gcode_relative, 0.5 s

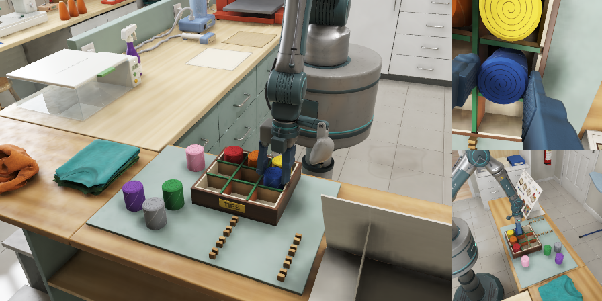R 475 183 81, -1 0 -100, -22 98 0, 51. Base. Camera 1172 685 703, -59 -60 -53, -70 72 -4

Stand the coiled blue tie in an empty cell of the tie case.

G91 G1 X0.4 Y0.8 Z-4.7 A-0.1 B0.1 C-0.5 S64.1
